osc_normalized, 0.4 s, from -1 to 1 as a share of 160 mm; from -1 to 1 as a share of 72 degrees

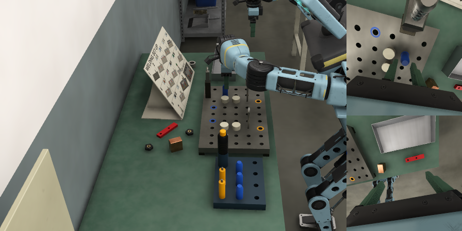R 389 -403 236, 0 1 -100, -1 -100 -1, 110. L 513 -112 102, 1 0 -100, 0 -100 0, 34. Base. Camera 492 1579 1165, 13 -80 -59, -99 -11 -7

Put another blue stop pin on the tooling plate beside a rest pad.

[0.000, 0.000, 0.000, 0.000, 0.000, 0.000, -1.00, -0.032, 0.326, 0.349, -0.001, -0.001, -0.045, 0.38, 0.000, 0.000, 0.000]
